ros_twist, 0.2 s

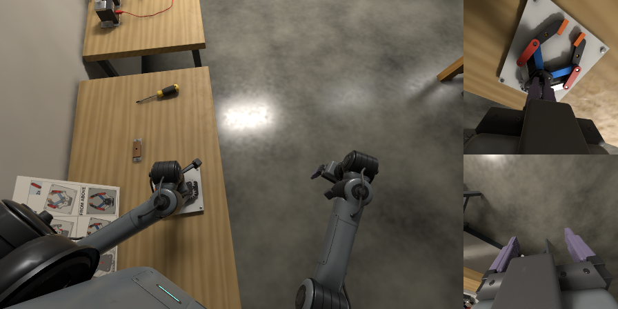R 536 -177 69, 0 0 -100, 0 -100 0, 94. L 242 263 52, 0 0 -100, 50 86 0, 10. Base. Camera 206 29 835, 29 18 -94, 53 -85 0

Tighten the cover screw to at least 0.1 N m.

right_twist: {linear: {x: 0.000, y: 0.000, z: 0.000}, angular: {x: 0.00, y: 0.00, z: 0.00}}
right_gripper: {position: 0.094}
left_twist: {linear: {x: -0.004, y: -0.003, z: 0.000}, angular: {x: 0.00, y: 0.00, z: -2.20}}
left_gripper: {position: 0.000}
cmd_vel: {linear: {x: 0.000, y: 0.000}, angular: {z: 0.00}}
